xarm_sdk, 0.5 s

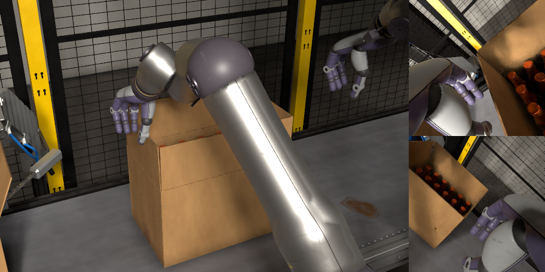R 521 2 480, 0 0 -100, 91 42 0, 37, tips 17 24 137, 25 79 138, 5 78 138, -14 80 134. L 599 471 369, 3 12 -99, -93 -35 -7, 39, tips 17 -24 137, 25 -79 138, 6 -79 138, -14 -80 134. Camera -492 516 952, 86 -16 -48, -19 -98 0
right.set_servo_cartesian([521.1, 1.8, 480.2, 180.0, 0.0, 115.1])
right.set_gripper_position(302)
right.move_thumb(16.6, 24.5, 136.9)
right.move_index(24.9, 78.6, 138.2)
right.move_middle(5.5, 78.3, 137.9)
right.move_ring(-14.4, 79.7, 134.0)
left.set_servo_cartesian([599.2, 470.6, 369.5, -176.0, 5.6, -68.9])
left.set_gripper_position(311)
left.move_thumb(16.7, -23.8, 136.8)
left.move_index(25.0, -79.0, 137.9)
left.move_middle(5.5, -78.9, 137.9)
left.move_ring(-14.3, -79.6, 133.8)

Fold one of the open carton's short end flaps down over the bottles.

right.set_servo_cartesian([604.0, 24.2, 440.2, 177.7, 4.5, 118.7])
right.set_gripper_position(300)
right.move_thumb(16.7, 24.5, 136.9)
right.move_index(24.9, 78.7, 137.4)
right.move_middle(5.5, 78.3, 138.0)
right.move_ring(-14.8, 79.6, 134.1)
left.set_servo_cartesian([627.0, 402.0, 323.8, -176.8, 4.1, -70.9])
left.set_gripper_position(315)
left.move_thumb(16.6, -23.2, 136.6)
left.move_index(25.2, -79.4, 137.6)
left.move_middle(5.5, -78.2, 137.8)
left.move_ring(-14.4, -80.0, 133.6)
